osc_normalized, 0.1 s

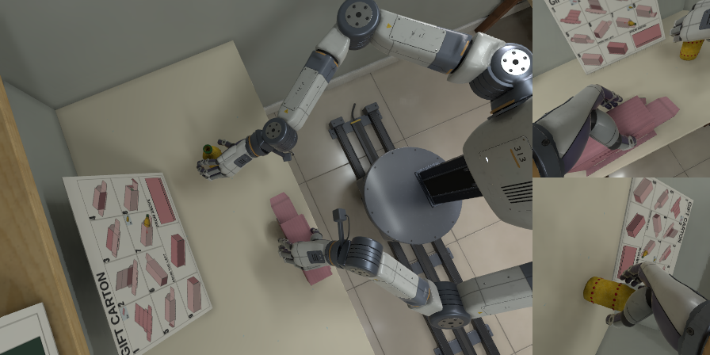R 744 -362 70, 53 -63 -57, 77 64 0, 77, tips 15 2 125, 21 94 126, 4 94 125, -12 93 121, -27 86 110. L 616 -63 63, -2 -34 -94, -100 6 0, 75, tips 16 -3 124, 21 -96 127, 4 -91 125, -12 -93 122, -28 -78 109. Camera 692 -109 989, -6 -15 -99, -92 40 0

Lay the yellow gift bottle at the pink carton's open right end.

[0.000, 0.000, 0.000, 0.000, 0.000, 0.000, -0.44, 0.000, 0.000, 0.000, 0.000, -0.007, 0.000, 0.000, -0.006, 0.000, 0.000, -0.011, 0.000, 0.000, 0.000, 0.000, 0.000, 0.000, 0.000, 0.000, 0.000, 0.000, -0.56, 0.000, 0.000, 0.000, 0.000, 0.000, 0.000, 0.000, 0.009, 0.000, 0.000, 0.007, 0.000, 0.000, 0.000, 0.000]
